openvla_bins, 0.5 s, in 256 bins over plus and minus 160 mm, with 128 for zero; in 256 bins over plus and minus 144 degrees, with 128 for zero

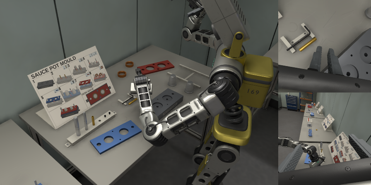R 194 -401 1211, -81 47 -36, -58 -75 32, 110. L 15 6 1424, 3 27 96, 100 4 -4, 15. Base. Camera 944, 1 -80 -60

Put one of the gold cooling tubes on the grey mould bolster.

128 128 128 128 128 128 255 91 142 151 134 151 142 52 128 128 128
